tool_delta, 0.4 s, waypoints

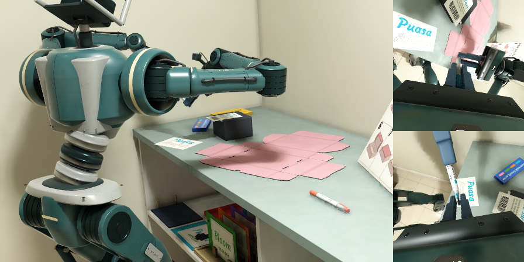R -56 373 1853, -57 71 41, 57 -1 82, 12. L -109 320 1893, 58 71 -40, 58 -71 -41, 12. Base. Camera 1338, -2 25 97, 100 8 0

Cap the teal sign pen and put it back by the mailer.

R501500500500501500488 L501500506500500500488
